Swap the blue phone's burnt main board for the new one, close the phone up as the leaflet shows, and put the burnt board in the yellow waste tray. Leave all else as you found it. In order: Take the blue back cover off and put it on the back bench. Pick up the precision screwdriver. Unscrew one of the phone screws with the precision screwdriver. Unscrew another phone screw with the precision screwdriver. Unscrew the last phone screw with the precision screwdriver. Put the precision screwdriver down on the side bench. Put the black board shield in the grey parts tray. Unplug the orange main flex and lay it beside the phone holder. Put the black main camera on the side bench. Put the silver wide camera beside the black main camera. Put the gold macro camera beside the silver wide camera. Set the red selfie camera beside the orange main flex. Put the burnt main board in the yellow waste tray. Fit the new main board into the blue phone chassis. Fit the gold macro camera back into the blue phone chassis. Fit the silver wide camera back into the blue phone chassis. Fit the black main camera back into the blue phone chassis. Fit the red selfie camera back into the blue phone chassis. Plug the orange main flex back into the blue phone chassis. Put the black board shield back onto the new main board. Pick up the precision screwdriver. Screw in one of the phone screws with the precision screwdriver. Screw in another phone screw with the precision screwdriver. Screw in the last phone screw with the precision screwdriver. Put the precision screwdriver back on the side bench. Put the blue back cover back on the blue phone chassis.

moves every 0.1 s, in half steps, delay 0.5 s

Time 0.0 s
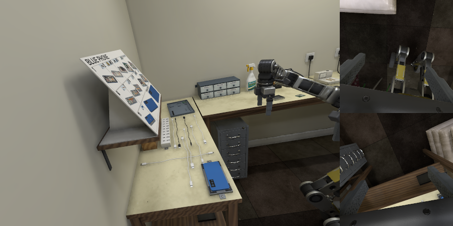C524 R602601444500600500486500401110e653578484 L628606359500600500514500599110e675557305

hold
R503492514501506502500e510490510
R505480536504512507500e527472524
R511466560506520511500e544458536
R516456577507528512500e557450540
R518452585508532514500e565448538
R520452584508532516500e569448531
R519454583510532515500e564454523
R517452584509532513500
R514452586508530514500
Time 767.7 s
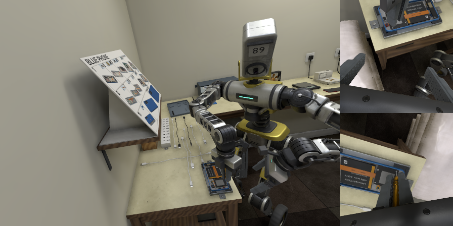C524 R534640377499600500569500427009e520587448 L558638370446579529547500588110e659603356

hold
hold
hold
R500502500
R500506500
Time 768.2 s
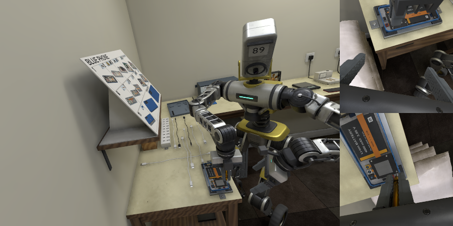C524 R534640377499600499600501496009e519587448 L558638370446579529547500588110e659603356

R499508503500506500500
R499508503500544500500
R500508500502586499500
R500508500502604499500
R500508500500608500500
R500508500499608498500
R498506501499608498500
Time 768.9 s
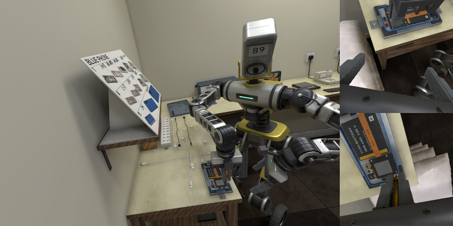C524 R534641377499600499599501490009e519587448 L558638370446579529547500588110e659603356

R498506501500608500500e500512500
R498508501500608500500
R500508500502608499500
R501508502502608499500
R501508502500608500500
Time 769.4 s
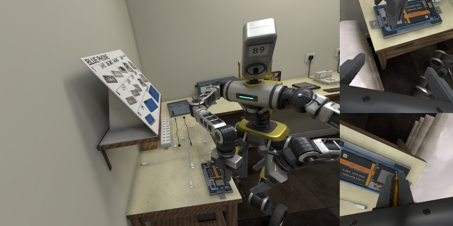C524 R534641377499600499547500411009e520587448 L558638370446579529547500588110e659603356

R501508502500608500500
R501506502499608498500
R501506502499608498500
R501506502502608499500
R501506502502608499500
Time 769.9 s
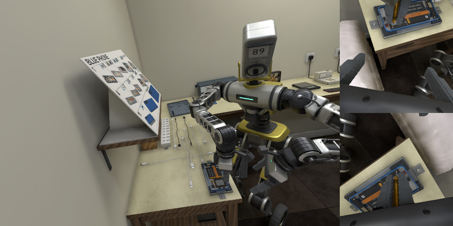C524 R534641377499600500448499414009e520589448 L558638370446579529547500588110e659604355

R501506502502608499500
R501506502499606498500
R501506502499606498500e501514497
R503506501502608499500
R503506501502608499500
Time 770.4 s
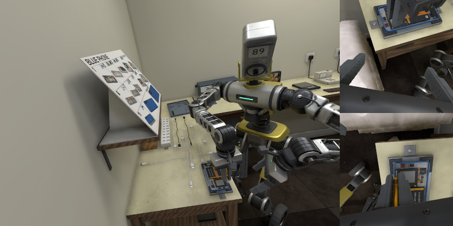C524 R534641377499600499400499500009e520589448 L558638370446579529547500588110e659604355

R501506502500602500500
R501506502499578498500
R500506500501552497500
R500506500502540499500
R500508500500536500500
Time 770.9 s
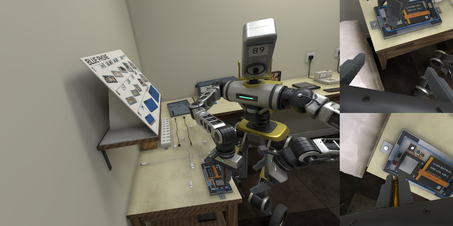C524 R534641377499600499447500585009e520591448 L558638370446579529547500588110e659603356

R501506502500536500500
R501506502500538500500
R501506502502538499500
R501506502502536499500
R501506502502536499500
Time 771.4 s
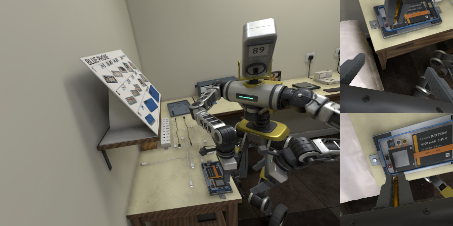C524 R534641377499600499505501600009e520591448 L558638370446579529547500588110e659603356

R501506502500536500500
R501506502500536500500
R501506502502538499500
R501506502502538499500
R501506502502536499500
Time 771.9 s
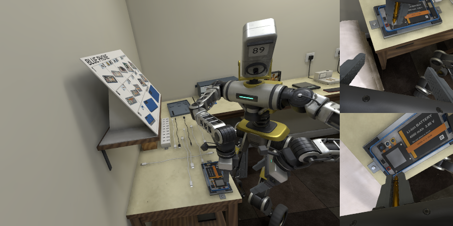C524 R534641377499600499538501592009e520591448 L558638370446579529547500588110e659603356

R501506502502536499500
R501506502500536500500
R501506502500536500500
R501506502501534497500
R501506502502522499500
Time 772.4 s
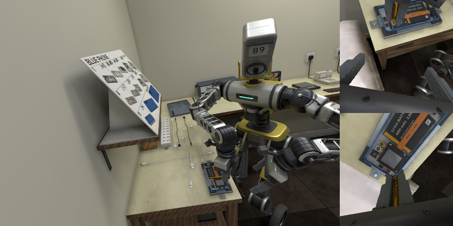C524 R534641377499600499568501573009e520592448 L558638370446579529547500588110e659603356

hold
hold
R501504502
R501502502
R501500502
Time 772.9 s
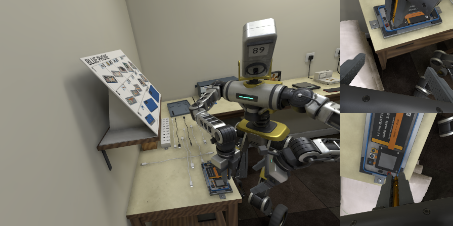C524 R534641377499600499588501548009e520592448 L558638370446579529547500588110e659603356

R500498500500494500500
R500498500500460500500
R500498500500422500500
R500500500500406500500
R500500500500404500500
R500500500500402500500
